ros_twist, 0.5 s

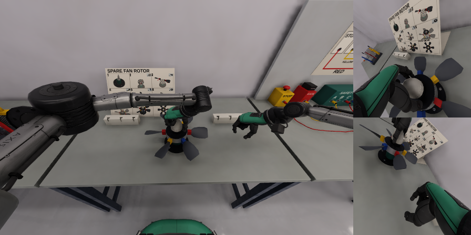R 468 -299 102, -1 0 -100, 70 71 -1, 20, tips 15 23 124, 16 71 126, 6 44 74, -10 40 66, -21 39 60. L 488 0 136, 0 -1 -100, -58 -82 0, 66, tips 16 -6 124, 24 -86 125, 6 -87 125, -10 -40 66, -22 -39 60. Base. Head 0 39. Camera 118 0 535, 73 0 -69, 0 -100 0

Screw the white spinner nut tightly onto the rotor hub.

right_twist: {linear: {x: 0.000, y: 0.000, z: 0.000}, angular: {x: 0.00, y: 0.00, z: 0.00}}
right_gripper: {position: 0.020}
right_thumb: {thumb_x: 0.000, thumb_y: 0.000, thumb_z: 0.000}
right_index: {index_x: 0.000, index_y: 0.000, index_z: 0.000}
right_middle: {middle_x: 0.000, middle_y: 0.000, middle_z: 0.000}
right_ring: {ring_x: 0.000, ring_y: 0.000, ring_z: 0.000}
right_little: {little_x: 0.000, little_y: 0.000, little_z: 0.000}
left_twist: {linear: {x: 0.000, y: 0.000, z: 0.000}, angular: {x: 0.00, y: 0.00, z: 0.00}}
left_gripper: {position: 0.053}
left_thumb: {thumb_x: -0.001, thumb_y: -0.013, thumb_z: 0.000}
left_index: {index_x: 0.000, index_y: 0.017, index_z: 0.000}
left_middle: {middle_x: 0.000, middle_y: 0.013, middle_z: 0.000}
left_ring: {ring_x: 0.000, ring_y: 0.000, ring_z: 0.000}
left_little: {little_x: 0.000, little_y: 0.000, little_z: 0.000}
cmd_vel: {linear: {x: 0.000, y: 0.000}, angular: {z: 0.000}}
head: {pan: 0.00, tilt: 0.00}
